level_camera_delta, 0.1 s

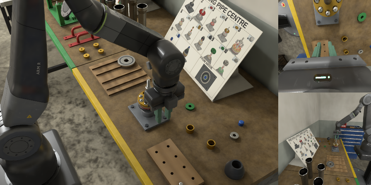R 61 697 616, 0 100 1, 87 0 49, 24. Base. Camera 809, -1 69 72, 100 2 0

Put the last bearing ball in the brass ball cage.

R506503473500500500501 B500500500
